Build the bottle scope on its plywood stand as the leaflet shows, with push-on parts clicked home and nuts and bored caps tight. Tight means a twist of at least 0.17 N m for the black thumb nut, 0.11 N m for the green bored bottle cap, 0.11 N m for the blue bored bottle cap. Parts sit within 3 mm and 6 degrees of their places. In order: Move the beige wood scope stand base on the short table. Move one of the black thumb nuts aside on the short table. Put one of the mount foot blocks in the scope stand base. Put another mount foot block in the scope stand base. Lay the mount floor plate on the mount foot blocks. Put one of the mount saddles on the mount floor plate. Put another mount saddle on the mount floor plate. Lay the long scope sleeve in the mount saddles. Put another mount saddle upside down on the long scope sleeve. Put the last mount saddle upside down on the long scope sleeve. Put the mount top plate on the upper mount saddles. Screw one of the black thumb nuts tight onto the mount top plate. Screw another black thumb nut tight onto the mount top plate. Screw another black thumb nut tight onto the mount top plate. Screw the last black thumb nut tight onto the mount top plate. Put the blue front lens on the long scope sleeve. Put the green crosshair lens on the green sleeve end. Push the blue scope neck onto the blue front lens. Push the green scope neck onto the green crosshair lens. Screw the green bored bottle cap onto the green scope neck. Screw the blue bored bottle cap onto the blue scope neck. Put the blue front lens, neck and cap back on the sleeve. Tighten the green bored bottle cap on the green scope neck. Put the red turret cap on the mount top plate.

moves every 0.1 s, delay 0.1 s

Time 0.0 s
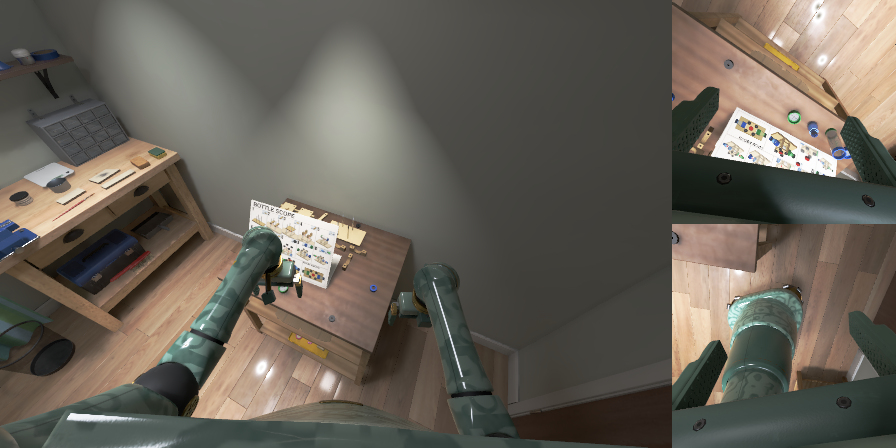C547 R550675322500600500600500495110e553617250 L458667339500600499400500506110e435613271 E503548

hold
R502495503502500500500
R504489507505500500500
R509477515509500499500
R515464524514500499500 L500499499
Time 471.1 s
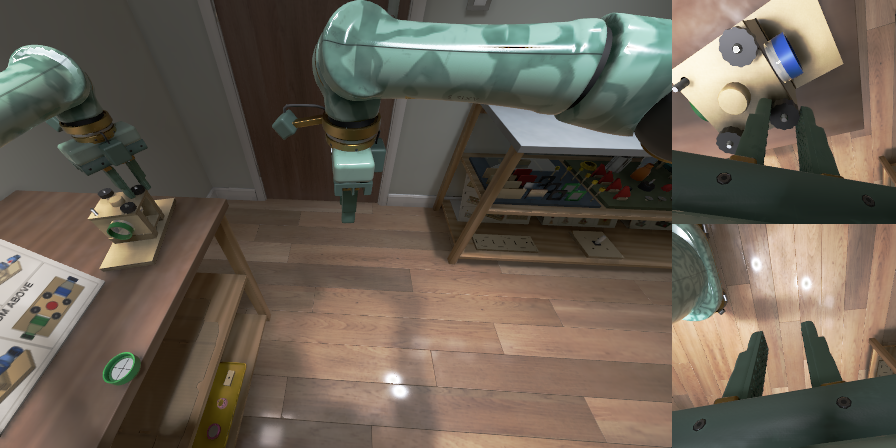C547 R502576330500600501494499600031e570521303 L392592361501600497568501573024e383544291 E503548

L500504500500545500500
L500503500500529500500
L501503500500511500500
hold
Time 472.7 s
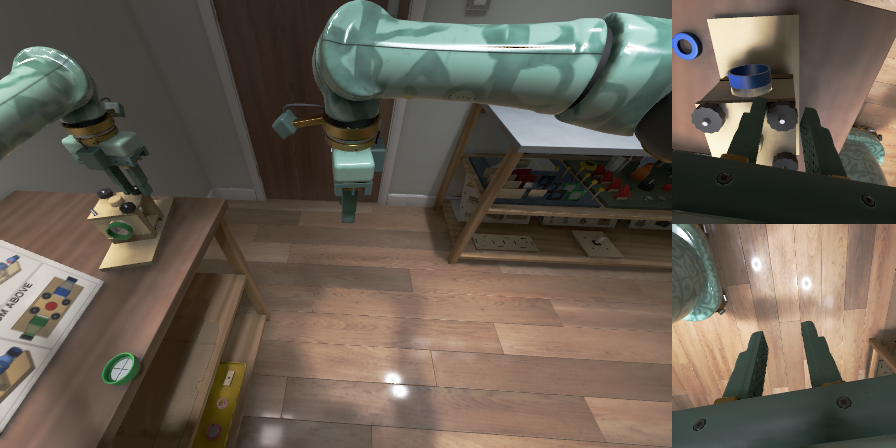C547 R502576330500600501494499600031e570521303 L392593361499600498600501491031e383546291 E503548

hold
L500493500
L501482500501501500500
L507466499507501499500
L512452497514501499500
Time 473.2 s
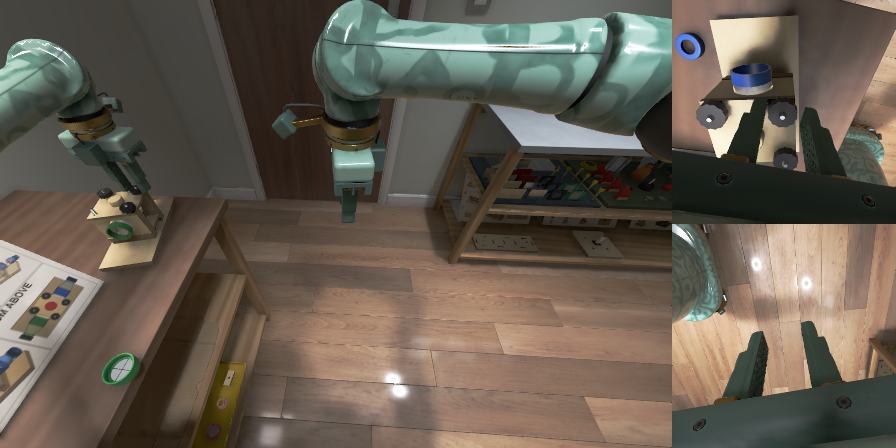C547 R502576330500600500494500600031e570520303 L392587361499600500600501491031e381543289 E503548

L515444497521501499500
L518440497526501498500
L520436497529500498500
L519436497530500498500
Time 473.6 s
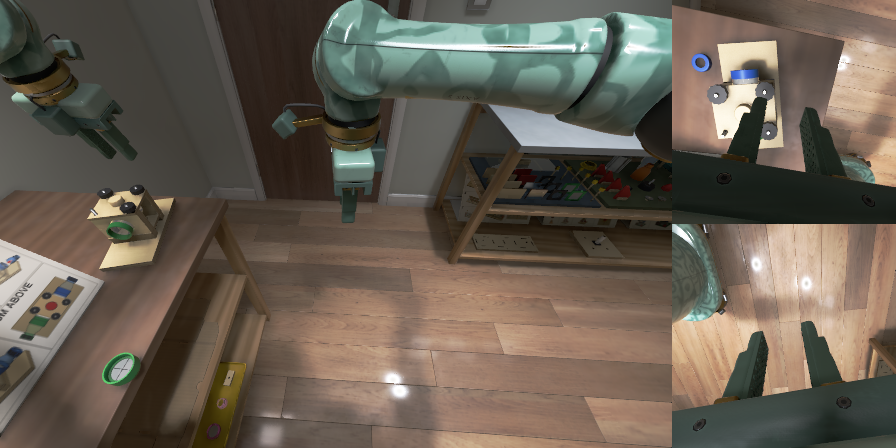C547 R502577330500600500494500600031e570520303 L399566360500596528599502490031e375540281 E503548

L519438497527501498500
L517442496523501498500
L513457497516501498500
L509473498510501499500
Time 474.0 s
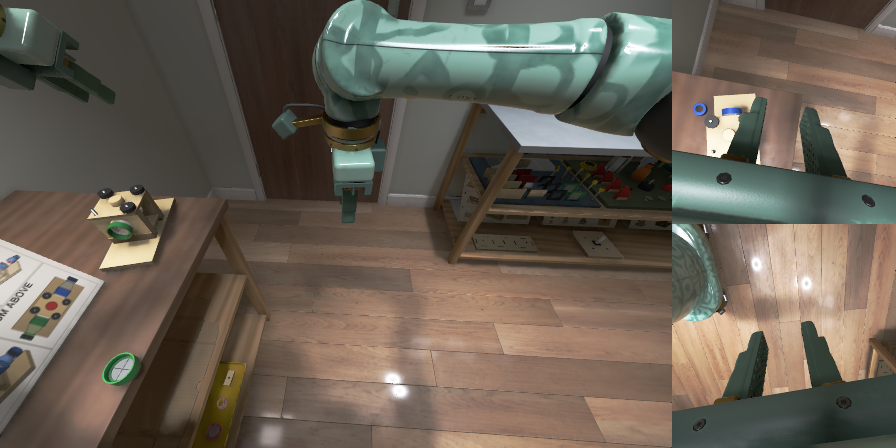C547 R502576330500600500494500600031e570521303 L406540359503577563600504491031e370536274 E503548

L504487499505500500500
L501496499502500500500
hold
hold
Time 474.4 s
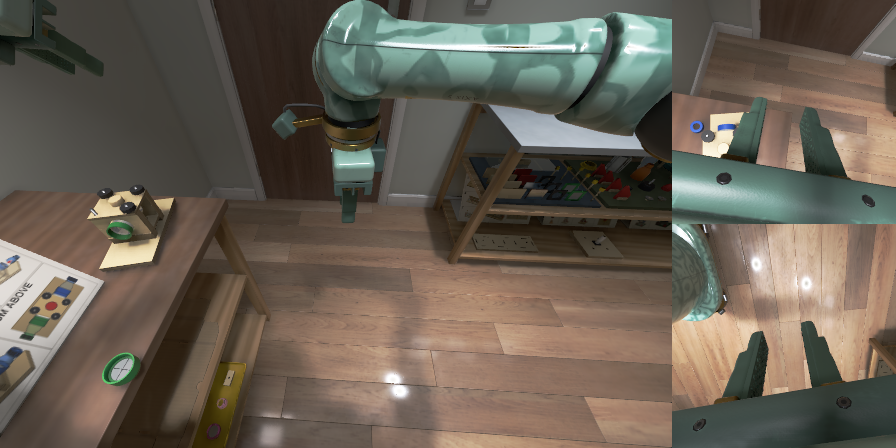C547 R502577330500600500494500600031e570520303 L409532358503571571600504491031e370535274 E503548

hold
hold
B498498501
B492493503
B484487506
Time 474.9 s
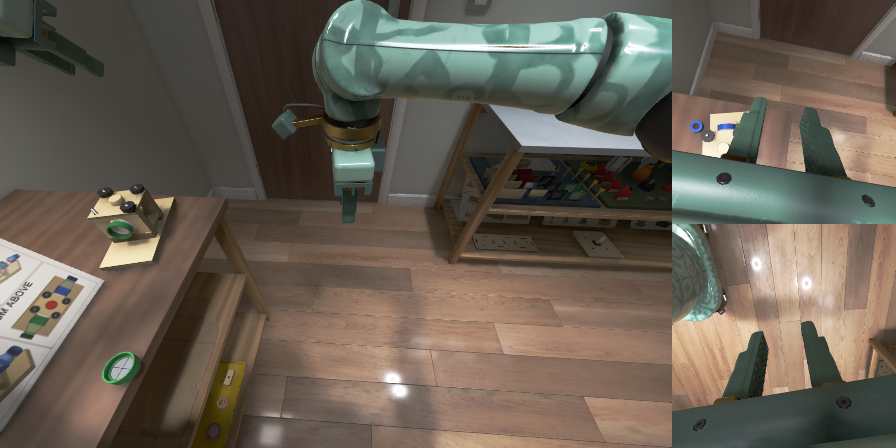C547 R503577330500600500494500600031e570520302 L409533358504571570600504491031e370535273 E503548

L502497497 B476480509
B469473512
B463468514
B458464516
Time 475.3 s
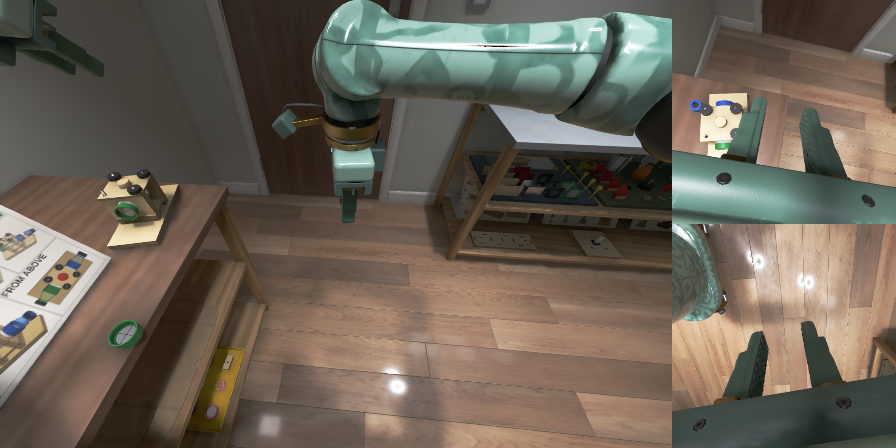C547 R502577330500600500494500600031e569520305 L409533358504571570600504491031e369536277 E503548

B455461517
B453460517
B454461517
B455462517
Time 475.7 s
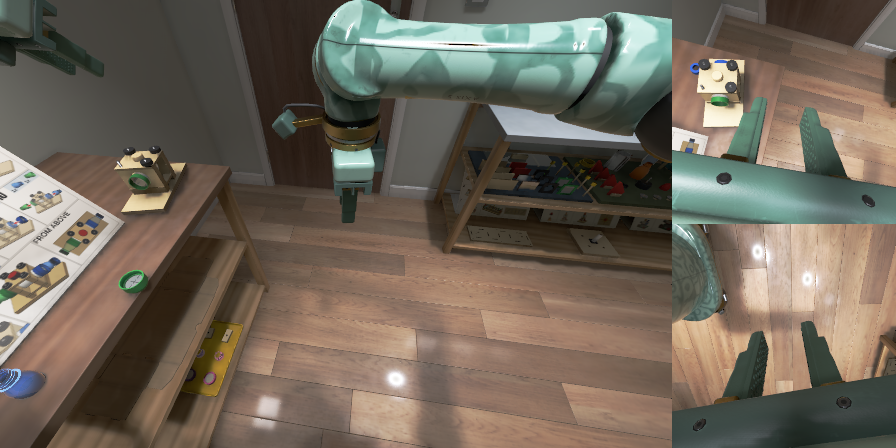C547 R502576330500600501494499600031e568520306 L409532359504571571600504491031e368536277 E503548

B459464516
B464469514
B470475511
B477481508
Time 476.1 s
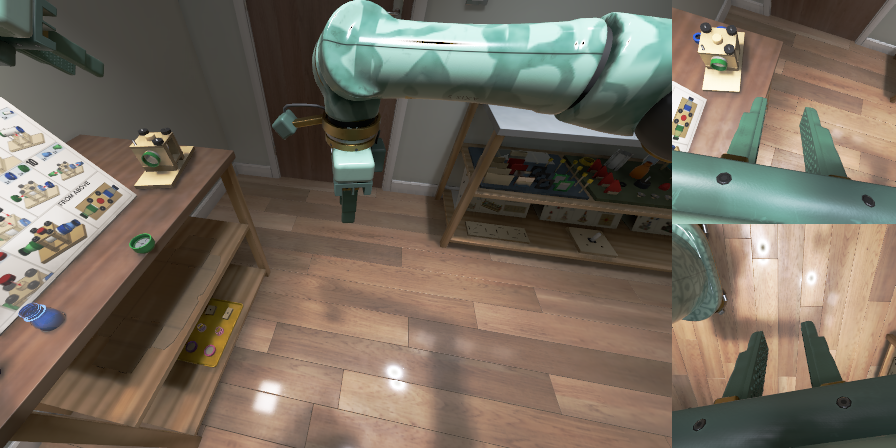C547 R502576330500600501494499600031e569520305 L409532358504571571600504491031e368536276 E503548

B486488505
hold
B499505502
B501516505
